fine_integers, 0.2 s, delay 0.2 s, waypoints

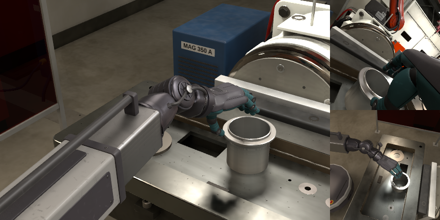R 819 46 137, 42 -10 -90, 88 -22 43, 64, tips 15 8 122, 21 87 123, 4 87 123, -12 87 120, -28 88 105. Camera 14 -394 704, 68 53 -51, 60 -80 -4
81947,4641,13707,21789,17041,3833,6398,1512,803,12223,2123,8692,12310,407,8710,12300,-1239,8738,11971,-2798,8826,10456

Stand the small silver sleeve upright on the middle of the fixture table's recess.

81873,5104,13281,21809,17205,3871,6356,1517,988,12223,2121,8704,12282,407,8518,12301,-1242,8722,11971,-2793,8689,10517
